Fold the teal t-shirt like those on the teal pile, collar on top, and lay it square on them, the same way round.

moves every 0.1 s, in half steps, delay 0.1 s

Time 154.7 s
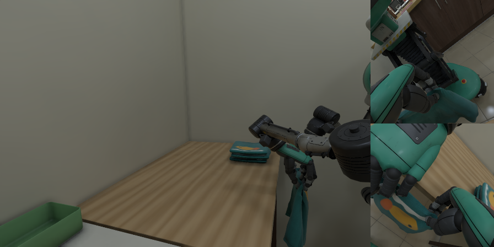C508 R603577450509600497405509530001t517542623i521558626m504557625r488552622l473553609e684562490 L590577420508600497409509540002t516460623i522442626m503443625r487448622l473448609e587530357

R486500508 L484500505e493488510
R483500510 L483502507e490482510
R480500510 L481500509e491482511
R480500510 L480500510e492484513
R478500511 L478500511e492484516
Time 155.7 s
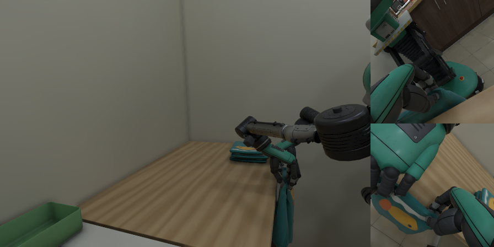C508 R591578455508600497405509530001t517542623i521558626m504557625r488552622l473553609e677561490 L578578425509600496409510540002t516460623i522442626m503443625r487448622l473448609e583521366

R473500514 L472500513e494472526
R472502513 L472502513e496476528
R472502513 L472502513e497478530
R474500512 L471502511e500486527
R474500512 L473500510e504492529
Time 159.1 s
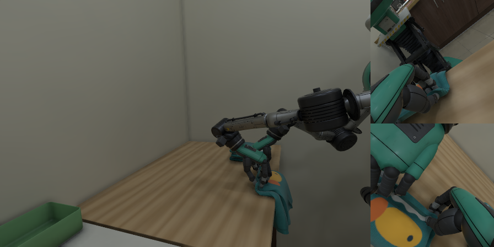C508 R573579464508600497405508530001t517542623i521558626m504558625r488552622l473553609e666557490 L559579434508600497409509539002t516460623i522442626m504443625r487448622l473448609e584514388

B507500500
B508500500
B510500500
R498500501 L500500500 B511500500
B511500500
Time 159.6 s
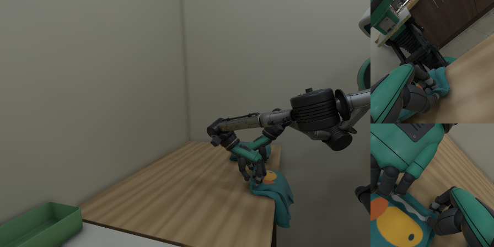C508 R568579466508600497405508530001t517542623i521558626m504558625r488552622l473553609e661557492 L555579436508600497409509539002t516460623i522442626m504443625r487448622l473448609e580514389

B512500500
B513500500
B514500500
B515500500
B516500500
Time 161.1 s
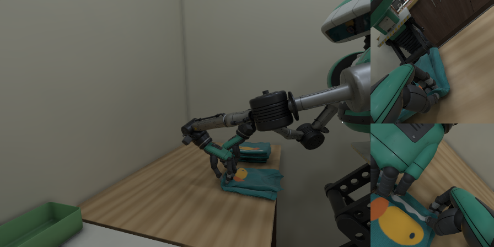C508 R545579476508600497405508530001t517542623i521558626m504558625r488552622l473553609e638557502 L532579446509600497409509539002t516460623i522442626m504443625r487448622l473448609e557514399

B516500500
B515500500
B515500500
B514500500
B513500500
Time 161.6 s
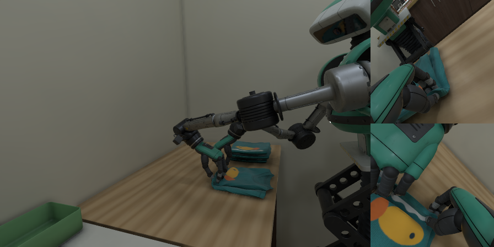C508 R537579479508600497405508530001t517542623i521558626m504558625r488552622l473553609e630557506 L524579449509600497409509539002t516460623i522442626m504443625r487448622l473448609e549514403

B512500500
B512500500
B510500500
B509500500
B508500500
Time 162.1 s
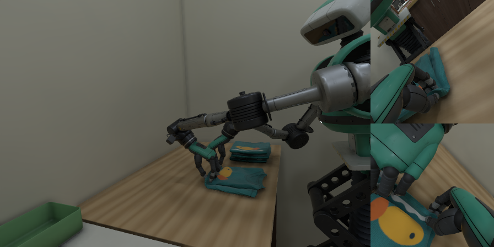C508 R532579482508600497405509530001t517542623i521558626m504558625r488552622l473553609e625557508 L519579451509600497409509539002t516460623i522442626m504443625r487448622l473448609e544514405

B508500500
B506500500
B505500500
B503500500
B502500500
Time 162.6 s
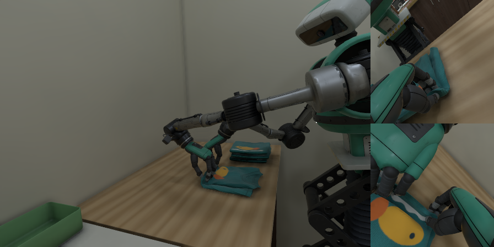C508 R529579483508600497405509530001t517542623i521558626m504558625r488552622l473553609e622557509 L516579453509600497409509539002t516460623i522442626m504443625r487448622l473448609e541514406

hold
hold
hold
R496498498500494500500 L500500500501496502500
R490498497501490502500 L499500498500492503500
R486500498501490502500 L496500495500490503500
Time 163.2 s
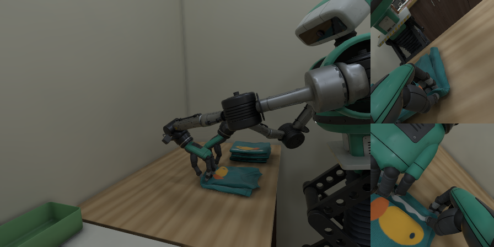C508 R528578483508600498404508527001t517542623i521558626m504558625r488552622l473553609e621556510 L516579453508600497408508538002t516460623i522442626m504443625r487448622l473448609e540514405

R487502499501490502500 L495498496502490503500
R487498499501490504500 L495498496502490503500
R487498499501490504500 L496498495501490502500
R486500498501490504500 L498500494501490502500
R486500498500490503500 L496500495502490503500
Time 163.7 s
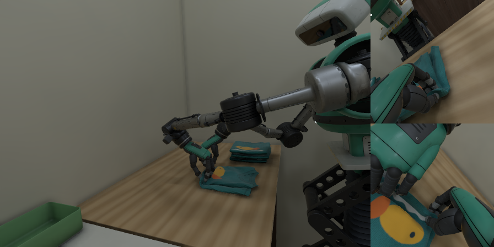C508 R524578483505600499402505518001t517542623i521558626m504557625r488551622l473553609e620555510 L514578452505600499404506529002t516460623i522442626m504443625r487448622l473448609e539514400

R483500497500490503500 L496500495501490504500
R483500497501490504500 L497500492500490503500
R485500496501488504500 L497500492501488502500
R485498496501488504500 L495498494502488503500
R482498496500488503500 L495500494501488504500
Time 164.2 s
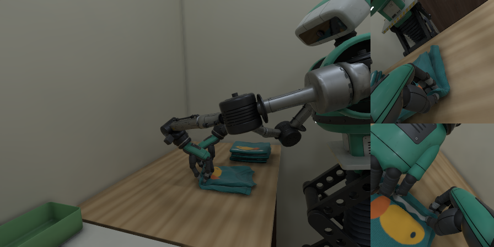C508 R520579482502600500400502508001t517542623i521558626m504557625r488551622l473553609e618554511 L513579450503600500402503519002t516460623i522442626m504443625r487448622l473448609e537514395

R481500494500488503500 L497500492500486503500
R481500494500486503500 L497500490501486502500
R481500491500486503500 L499500491501486502500
R481500491500486503500 L499500491500486503500
R483500490500486503500 L497500490498486501500
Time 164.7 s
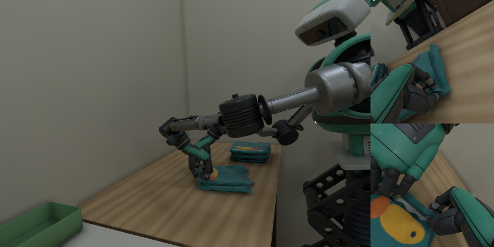C508 R515579480500600500400500496001t518542623i521558626m504557625r488551622l473553609e615552511 L512579448500600500400500506002t515460623i522442626m504443625r487448622l473448609e537515389

R483500490501484502500 L499500488500484500500
R482498489501484502500 L501500487500484500500
R482498486500484500500e482486503 L501500487502484499500
R484500485500484500500e481482509 L502500486502484499500
R485500483500484500500e481482509 L502500486500484500500i498514495
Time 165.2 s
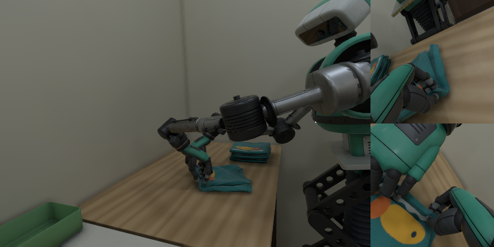C508 R510579477499600501402500481001t518542623i521558626m504557625r488551622l473553609e610549511 L512579445500600500400500492002t515460623i522442626m504443625r487448622l473448609e536516381

R485498483499484498500e482482506 L503498483500484500500e499494471
R487498482499484498500e482484499 L503498483500484497500
R487498482500484500500t500518492 L503498483500484497500t503481492
R488500479500484500500 L505502484500482497500r501502499
R488500479500484497500 L507500483500482497500
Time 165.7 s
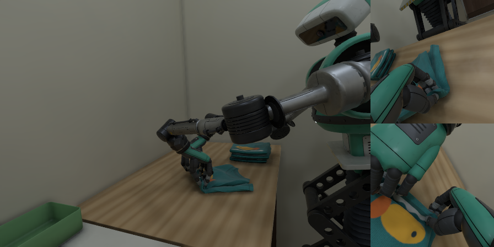C508 R506579472500600501406501466001t518542623i521558626m504557625r488551622l473553609e605545510 L513579440501600500403501476002t515460623i522443626m504443625r487448622l473448609e537515373

R489500478500482497500 L507500483502484499500m501507497
R489498478502482499500 L509500481502484499500
R491498477502484499500 L510500483500484497500
R492500476500484497500 L510498483502484496500
R494500475500484497500 L510500483502484496500
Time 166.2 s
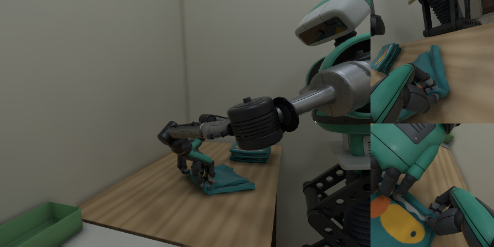C508 R503579466503600502412503452001t518542623i521558626m504557625r488551622l473553609e599541506 L515579436503600501408503462002t515460623i522443626m504443625r488448622l473448609e538516364

R494500475502484499500 L510500483500484497500
R494498475502484499500 L511498485500484497500
R495498476500484497500 L511498485502484499500
R497500475500486497500 L511500485502484499500
R497500475502486499500 L511500485502484496500
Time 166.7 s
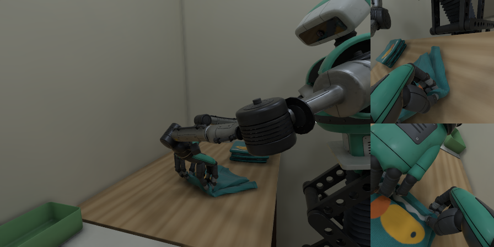C508 R501579459505600504421506439001t519542623i521558626m504557625r488551622l473553609e595538502 L518579431504600503415505448002t514460623i522443626m504443625r488448622l473448609e541516355

R498498474502484499500 L514500485502484496500
R500498476502484499500 L514500485502484499500
R500498476502486499500 L512500486502486499500
R501500477502486499500e487482492 L512500486502486499500
R501500477502484499500e485480496 L513500488502486499500
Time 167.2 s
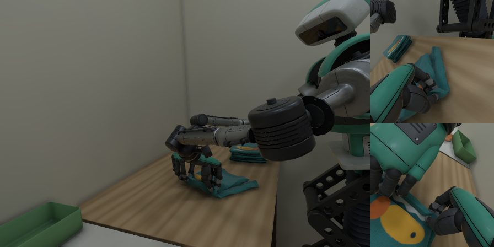C508 R501579453506600506430508429001t519542623i521558626m504557625r488551622l473553609e591534498 L521579428506600505423508437002t514460623i522443626m504443625r488448622l473448609e545515346

R500498480502486499500e485482493 L513498488502484499500
R501500477500486500500e487484489 L513500491500484497500
R501498477500486500500e489484488 L513498491500486497500
R502500479502486499500e488484487 L513500491502486499500
R503500480502486499500e488484487 L513500491502486499500
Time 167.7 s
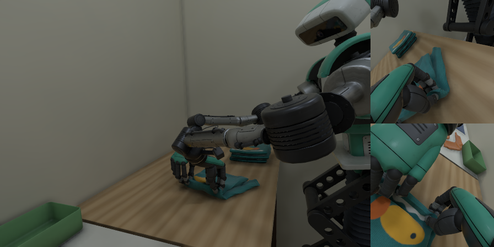C508 R501579447505600508441510420001t519542623i521558626m504557625r488551622l473553609e587530495 L525579425506600507433509427002t514460623i522443626m504443625r488448622l473448609e549514339

R503500480502484499500e488484487 L511500492502486499500
R501500482500486500500e489482485 L510500493502486499500
R501502482499486498500e488484484 L511502495502486499500
R501498482502486499500e490482483 L511500495502486499500
R503502483502486499500e490486483 L511502495502486499500
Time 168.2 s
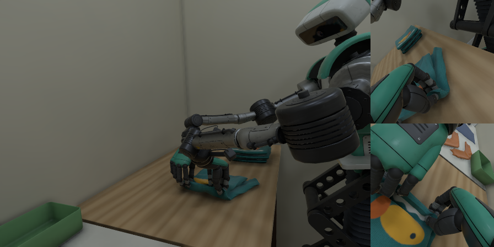C508 R501579442505599510453511413001t519542623i521558626m504557625r488551622l473553609e585525491 L528579423506599509443511418002t514460623i522443626m504443625r488448622l473448609e553512334

R500498483500488500500e490484483 L508498494502486499500
R501500484502488499500e491484481 L508500494502488499500
R503500483502488499500e492484479 L509500496502488499500
R501500484500488500500e493484480 L508500497502488499500
R501500484500488500500e493484480 L509500499501488502500
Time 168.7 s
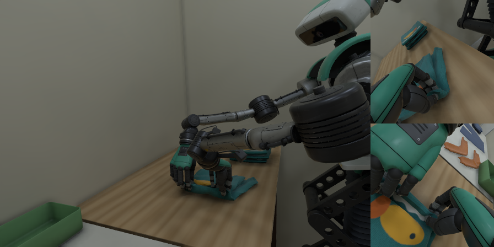C508 R502579437505599512463513408001t519542623i521558626m504557625r488551622l473553609e582521485 L530579422506599511454513412002t514460623i522443626m504443625r488448622l473448609e556511329

R502500486503488500500e493486480 L508502497500488500500
R502498486502490499500e495486479 L506500498502490499500
R502500489500490500500e496486478 L506500498502490499500
R502500489500490500500e496486478 L506500498500490500500
R502500489500492500500e497486475 L504500499500492500500
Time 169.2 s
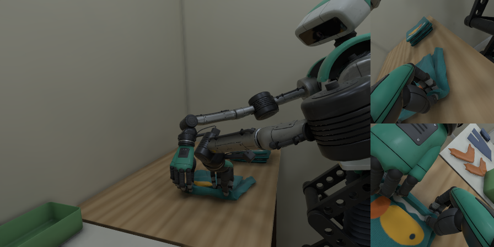C508 R502579434504599513473513405001t519542623i521558626m504557625r488551622l473553609e581517480 L532579421505599512463513408002t514460623i522443626m504443625r488448622l473448609e559509326

R500500490500494500500e497488475 L504500499503494500500
R498498494501496502500e498490484
Re499498496 L502500499500498500500
hold
hold
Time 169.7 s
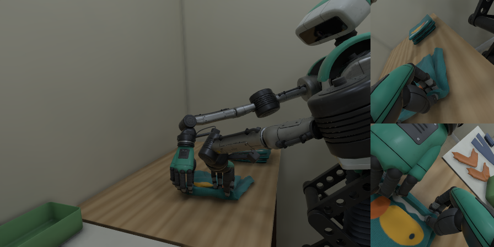C508 R502579432503599514477514404001t519542623i521558626m504557625r488551622l473553609e581515476 L532579421504599513467514407002t514460623i522443626m504443625r488448622l473448609e560508326

R502502499499498498500 L500500500497498500500
R500504497496498498500t498512495i500489496m500496498r500502500l500502500 L499500498496498501500t503487495i498510496m500505498r500500499l499498500
R498502494493498500500t496499499i500498498m500502499r500508500l501506500 L498500494494498502500t502500499i499501498m500499499r500493500l500495500
R496502495491500501500t496494501i500500499m500502500l499508500 L497500492492500503500t502505502i499498500m500498500l499492500
R497502492491500501500t496487501i500507499m500508500r500508499l498511500 L497502492491500504500t502511502i500492500m500492500r500491499l500487500
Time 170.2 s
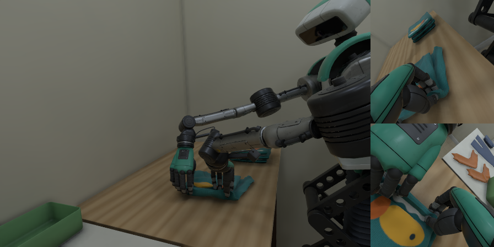C508 R502580431503599510478511403003t518540623i521558625m504558625r488556622l473556609e581514474 L532579420504599510468510406004t514462623i521443625m504442625r487444622l472445609e560508326

R497502492491500501500t497490502i500504500m500504501r500505500l500506500e498504511 L498502494491500504500t501507501i500495500m500496500r500495500l500493500
R497500492491500504500t497486501i500508500m500508500r500508500l500508500e499506518 L500500493491500501500t500510500i500492500m500492500r500492500l500492500
R499502496490500503500t499495500i500502500m500502500r500505501l501504500e501506514 L497500492491500501500t500501500i500499500m500499500r500498500l500499500
R498496494490500503500t499492500i500505500m500505500r500507500l500507500e501502509 L497496492491500504500t500505500i500495500m500494500r500494500l500494500
R500498493491500501500t500496499i500502500m500502500r500503500l500503500e499504508 L500496493491500504500t500501500i500498500m500498500r500497500l500497500
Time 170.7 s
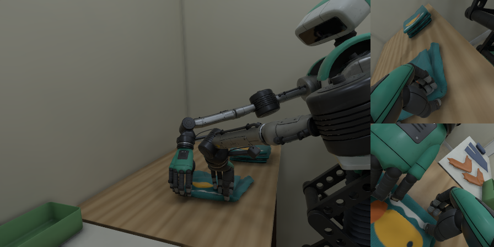C508 R501580429501600501478501402025t514526624i521566625m504566625r488566622l472568609e581515476 L531580418501600501468501405022t515472625i521435625m504435625r487435621l472434609e559507326

R499492491494500502500t500495500i500503500m500504500r500504500l500504500 L497490492492500503500t500504500i500496500m500496500r500495500l500495500
R497488492496500501500r500502500 L497486492496500501500
R498480494496500501500t501501500 L498482494496500501500
R498474494496500501500t501503500 L498476494496500501500
R499470498 L499470496
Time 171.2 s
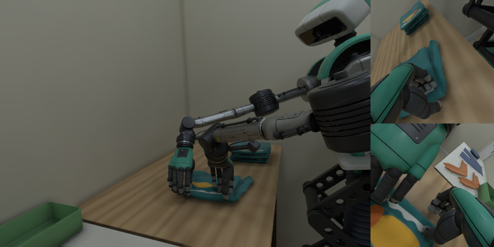C508 R500577427500600496478496403032t515521624i521569625m504570625r488570622l472572609e580515478 L530576415499600495468495406030t515476625i521431625m504431625r487430621l472429609e559506325

R500468500t500502500e496486522 L500470497
R501474512500506500500e497488544 L500476503500496500500
R504480522500510500500e500492562 L497484507500492500500
R507480530500514500500e505492568 L496486508503490500500
R507478534500516500500e508492566 L499486508503488500500
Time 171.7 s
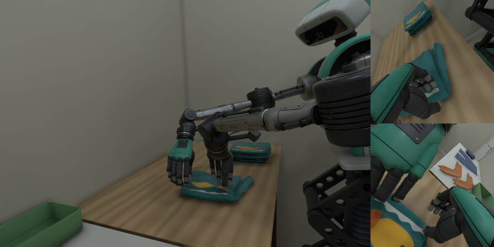C508 R501570429499600496473496404030t515524624i521569625m504570625r488570622l472572609e580512491 L530570416499600495471495404030t515476625i521431625m504430625r487430621l472428609e560504324

R509476536500516500500e511492566 L499484508503486500500
R509476540499518498500e514496564 L497484510502486499500
R510474545499520498500 L494482512503484498500
R512472548498520501500 L496480515504484499500
R519476550498524501500 L496484515503482500500
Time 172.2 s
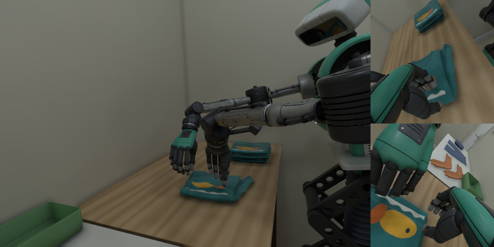C508 R503563440498600496457495410030t515524624i521569625m504570625r488570622l472572609e584510509 L529566419500600498485498401030t515476625i521431625m504430625r487430621l472428609e561503323

R520476552500526500500i500501500 L495482516503480500500
R523480555500528500500 L494484519503476500500
R526484556500530500500 L495486521503472500500
R530484558498532501500e541472564 L495488524504468502500
R535486559498534501500 L495488524504466502500
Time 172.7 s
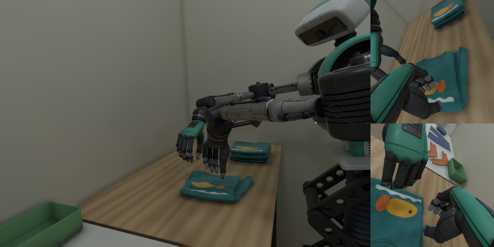C508 R509558455496600496435494425030t515524624i521570625m504570625r488570622l472572609e594504528 L527562424500600500508500400030t515476625i521431625m504430625r487430621l472428609e561503324

R538488559497534500500 L493490525504464502500
R540490558499534498500 L493492527504464502500
R542492558500534500500 L493494527503464500500e485500511
R544494557500534500500t500499500i500501500m500501500r500501500l500501500 L494496526503464500500
R547496558500534500500 L496496528504464502500
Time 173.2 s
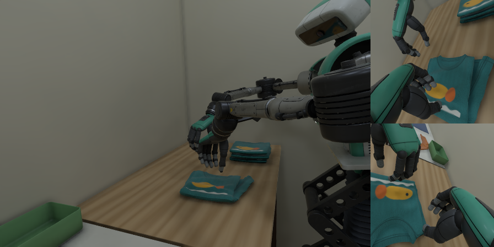C508 R520555471493600496414492450030t515524624i521570625m504570625r488570622l472572609e609500542 L525560431498600503540504408030t515476625i521431625m504430625r487430621l472428609e558504326

R547496555498534501500 L496498528504466502500
R548496552500532503500e558494532 L496498528504468502500
R548498549500532503500 L497500530504468502500
R546498546500530503500 L497500527501470502500
R545498544500528503500 L499502526501472502500
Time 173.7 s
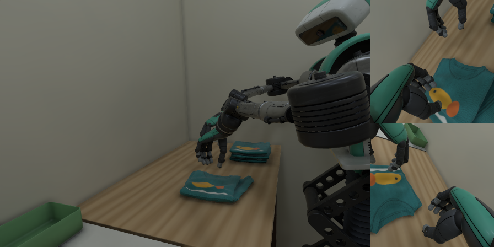C508 R533554485489599498403489479032t515523624i521571625m504571625r488571622l472573609e625500550 L524559439495600506566507425030t515476625i521431625m504430625r487430621l472428609e552508334

R542498541501528504500 L498502524501474502500
R541498539501526502500t500499500r500501500l500501500 L499502523501476502500
R539498536501524502500 L498500521500478503500
R536498533500522503500 L500502520500478503500
R533498528500520503500 L501502519501480502500
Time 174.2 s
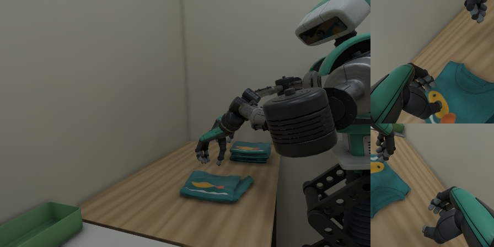C508 R544554496485599501401485503033t515522624i521571625m504571625r488572622l472574609e639501554 L523560445493600505581509443030t515476625i521431625m504430625r487430621l472428609e546513343

R532498526501520502500 L502502516501482502500
R529498523501518502500 L499502513501484502500
R524498520501514502500 L499502513500488500500
R514498512500508500500 L501500509500492500500
hold
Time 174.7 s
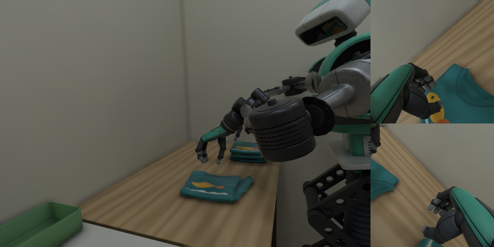C508 R551553503483599504403483519033t515522624i521571625m504571625r488572622l472574609e646501555 L523560449491600505589510455030t515476625i521431625m504430625r487430621l472428609e544517350

L500500500
hold
hold
hold
B496500500
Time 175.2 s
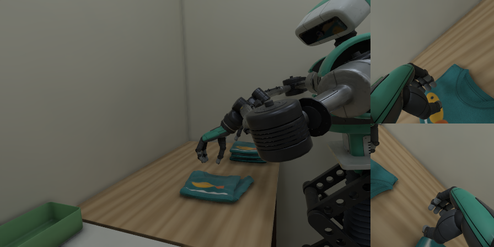C508 R551553503484599504403484519033t515522624i521571625m504571625r488572622l472574609e646501555 L523561449491599505589510456030t515476625i521431625m504430625r487430621l472428609e544517350

B483500500
B469500500
B461500500
B464500500
B476500500
